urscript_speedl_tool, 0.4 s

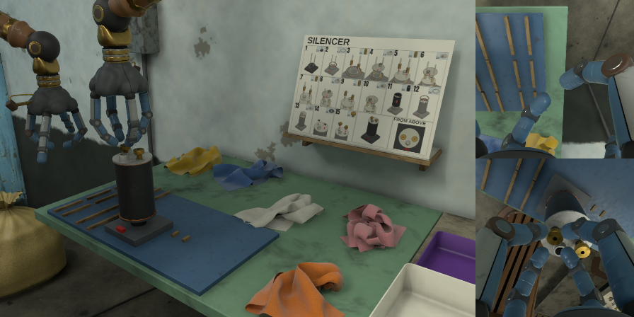R -274 285 957, 0 100 0, 61 0 -80, 32, tips 0 -26 179, 25 0 179, 0 26 179, -25 0 178. L -514 370 1132, 0 100 0, -99 0 -12, 24, tips 0 22 163, 146 0 157, 0 -22 163, -146 0 158. Base. Camera 540, 0 33 94, 100 0 0

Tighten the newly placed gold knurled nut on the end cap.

speedl(in_tool([0.000, 0.002, 0.038, 0.00, 0.00, 0.00]), a=5) # right
rq_move(213) # right
set_thumb([0.000, 0.000, 0.000]) # right
set_index([0.000, 0.000, 0.000]) # right
set_middle([0.000, 0.000, 0.000]) # right
set_ring([0.000, 0.000, 0.000]) # right
speedl(in_tool([0.000, 0.000, 0.000, 0.00, 0.00, 0.00]), a=5) # left
rq_move(224) # left
set_thumb([0.000, 0.000, 0.000]) # left
set_index([0.000, 0.000, 0.000]) # left
set_middle([0.000, 0.000, 0.000]) # left
set_ring([0.000, 0.000, 0.000]) # left
set_base([0.000, 0.000, 0.000])
